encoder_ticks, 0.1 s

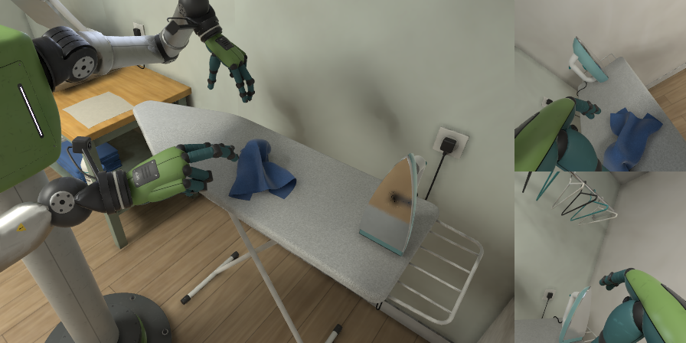R joints 70 29 -69 105 33 -21 60, 574 112 1183, 27 76 -59, 56 37 74, 96, tips 15 -12 123, 24 105 124, 6 106 125, -10 40 66, -22 39 59. L joints -23 71 56 129 80 -92 22, 371 438 1144, 0 0 -100, -100 0 0, 96, tips 15 12 123, 23 -106 124, 6 -106 125, -10 -40 66, -21 -39 60. Camera 916 -253 1590, -43 65 -63, 83 55 0
2845,2378,1261,3239,2420,1804,2730,96,15,-12,123,24,105,124,6,106,125,-10,40,66,-22,39,59,1787,2855,2688,3514,2953,1001,2303,96,15,12,123,23,-106,124,6,-106,125,-10,-40,66,-21,-39,60

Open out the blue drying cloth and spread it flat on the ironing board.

2825,2389,1269,3248,2549,1731,2817,96,15,-12,123,23,106,124,6,106,125,-10,40,66,-22,39,59,1787,2855,2688,3514,2953,1001,2303,96,15,12,123,23,-106,124,6,-106,125,-10,-40,67,-22,-39,59
